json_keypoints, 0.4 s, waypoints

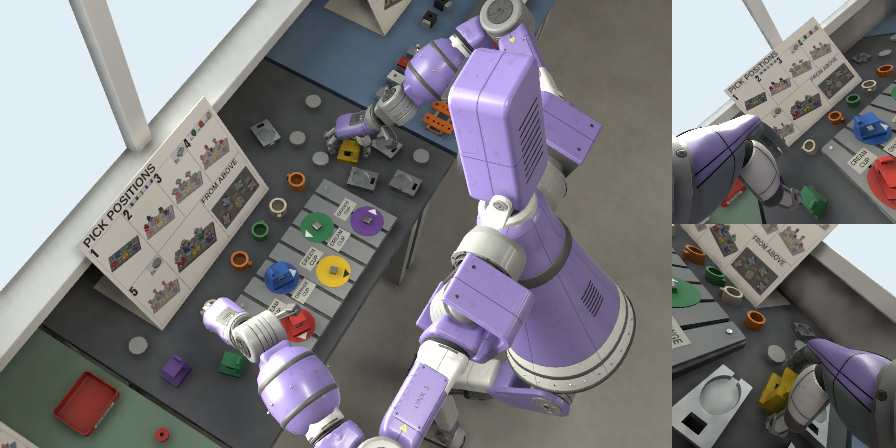R 508 -177 20, 0 -1 -100, 94 34 -1, 61, tips 15 9 125, 24 85 126, 7 85 125, -10 40 66. L 440 390 182, 1 0 -100, -98 18 -1, 56, tips 15 -11 125, 24 -82 126, 6 -82 125, -10 -41 66. Base. Camera 32 742 1623, 22 -40 -89, -85 -52 2
{"right": {"points": [508.7, -176.1, 139.8, 470.2, -190.8, 20.1, 546.3, -163.1, 19.6], "thumb": [15.2, 9.1, 124.5], "index": [23.6, 85.0, 125.5], "middle": [6.7, 85.1, 125.3], "ring": [-9.9, 40.2, 66.0]}, "left": {"points": [439.2, 390.6, 301.8, 402.5, 397.0, 181.5, 477.1, 383.6, 182.0], "thumb": [14.7, -11.2, 124.6], "index": [23.6, -81.8, 125.8], "middle": [6.3, -82.3, 125.4], "ring": [-9.8, -40.5, 65.8]}, "base": [0.0, 0.0, 0.000]}

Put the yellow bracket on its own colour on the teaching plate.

{"right": {"points": [509.3, -175.9, 136.4, 471.2, -190.4, 16.6, 547.1, -162.8, 16.3], "thumb": [15.3, 8.8, 124.5], "index": [23.5, 85.2, 125.6], "middle": [6.8, 85.0, 125.3], "ring": [-10.1, 40.2, 66.5]}, "left": {"points": [439.1, 390.6, 301.7, 402.3, 397.1, 181.5, 477.3, 383.6, 182.0], "thumb": [14.8, -10.4, 124.6], "index": [23.4, -82.7, 125.8], "ring": [-9.8, -40.6, 65.9]}}
